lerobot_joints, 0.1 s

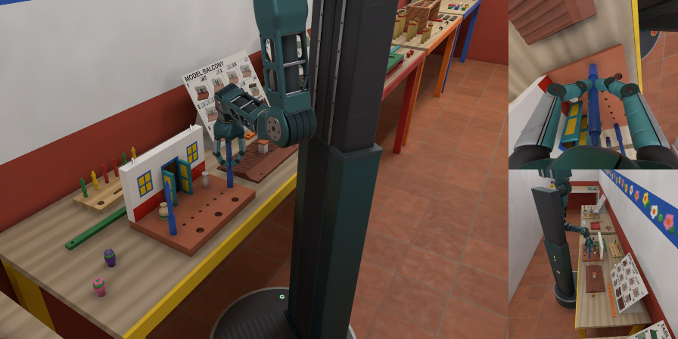R joints 77 -21 112 -20 -56 -148, 103 -237 122, 1 1 -100, 24 97 1, 6, tips 0 -10 152, 10 6 151, -11 6 152. Torso joints 842. Base. Camera 424 821 774, -30 -79 -53, -94 35 0
{"j1.pos": 77.3, "j2.pos": -20.7, "j3.pos": 111.6, "j4.pos": -19.7, "j5.pos": -56.3, "j6.pos": -147.6, "grip.pos": 4, "thumb_x.pos": 0.0, "thumb_y.pos": -10.2, "thumb_z.pos": 152.0, "index_x.pos": 9.9, "index_y.pos": 5.7, "index_z.pos": 151.5, "middle_x.pos": -10.6, "middle_y.pos": 6.1, "middle_z.pos": 152.1, "t1.pos": 842.2, "forward.pos": 0.0, "left.pos": 0.0, "turn_left.pos": 0.0}

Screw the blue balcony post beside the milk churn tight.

{"j1.pos": 75.3, "j2.pos": -20.1, "j3.pos": 111.6, "j4.pos": -24.3, "j5.pos": -59.9, "j6.pos": -139.1, "grip.pos": 17, "thumb_x.pos": 0.0, "thumb_y.pos": 15.3, "thumb_z.pos": 135.5, "index_x.pos": -18.5, "index_y.pos": -10.2, "index_z.pos": 128.0, "middle_x.pos": 20.6, "middle_y.pos": -11.2, "middle_z.pos": 126.7, "t1.pos": 842.4, "forward.pos": 0.0, "left.pos": 0.0, "turn_left.pos": 0.0}
